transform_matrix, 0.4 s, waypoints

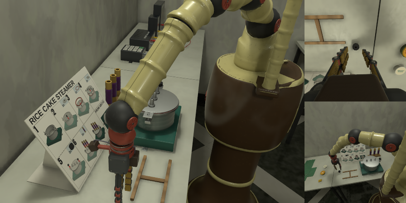R 364 668 84, 0 0 -100, -15 99 0, 50. Base. Camera 141 1211 760, 22 -83 -51, -95 -30 6
matrix: -0.989 -0.145 -0.001 0.364 -0.145 0.989 -0.001 0.668 0.001 -0.001 -1.000 0.084; gripper: 0.050
base: 0.000 0.000 0.000

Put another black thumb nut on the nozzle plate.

matrix: -0.990 -0.144 0.001 0.363 -0.144 0.990 0.004 0.669 -0.002 0.003 -1.000 0.071
base: 0.001 -0.001 0.000
